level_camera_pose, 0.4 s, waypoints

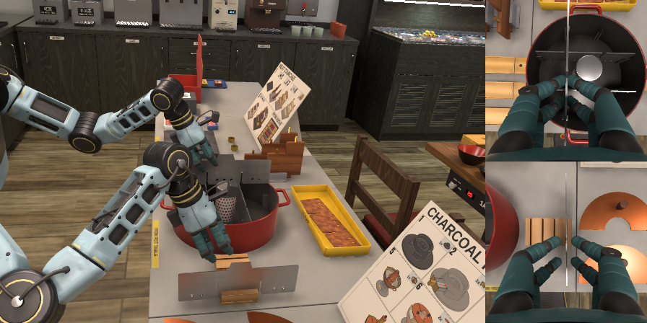R -11 528 683, 44 89 8, 19 -1 -98, 14, tips 19 -15 131, 19 15 131, -19 15 131, -19 -15 131. L -58 509 1019, 47 88 10, 19 1 -98, 0, tips 19 6 130, 19 -5 130, -19 -5 130, -19 6 130. Base. Camera 668, 3 44 90, 100 -7 0
R497632421544589508519499402014t500500500i500500500m500500500r500500500 L486627505547588510519501402000t500500500i500500500m500500500r500500500 B500500500

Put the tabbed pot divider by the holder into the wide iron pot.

R497632421544589508519499402015i500501500m500501500 L485637505548587509519500402000t500474484i500540461m500540462r500460463
